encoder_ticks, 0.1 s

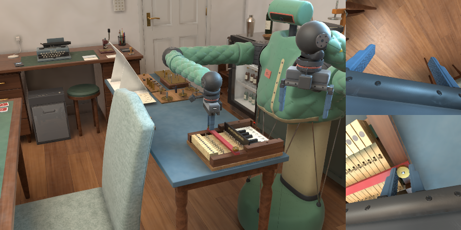R joints 93 8 -89 101 -87 91 105, 627 227 896, 0 0 -100, -20 -98 0, 23. L joints 150 82 -122 91 98 -116 48, 597 753 1166, 0 0 -100, -64 77 0, 110. Torso joints 523. Camera 1269 1499 1557, -31 -86 -39, -94 35 -2
3102,2138,1039,3199,1053,3082,3238,23,3751,2982,656,3082,3158,727,2597,110,523

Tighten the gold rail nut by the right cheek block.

3104,2137,1038,3197,1055,3081,3380,0,3751,2982,656,3082,3158,727,2597,110,523
